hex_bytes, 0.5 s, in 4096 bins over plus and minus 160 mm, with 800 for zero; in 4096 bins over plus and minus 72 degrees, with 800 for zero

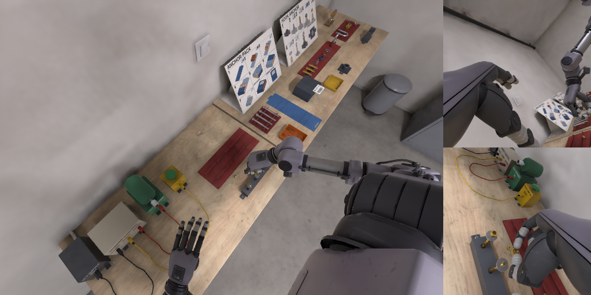R 145 826 299, 1 100 -1, -100 1 0, 2, tips 15 33 108, 22 56 109, 5 44 65, -12 42 57, -28 39 52. L -64 675 41, 28 42 86, -13 91 -40, 96, tips 15 12 123, 26 -105 124, 5 -106 125, -16 -106 122, -40 -102 103. Base. Head -52 63. Camera 1754, 0 89 45, 100 0 0

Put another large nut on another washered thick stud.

80176F8DD80F7FD7FFFFF800800800800800800800800800800800800800800800800800800800800800000800800800800800800800800800800800800800800800800800800800800
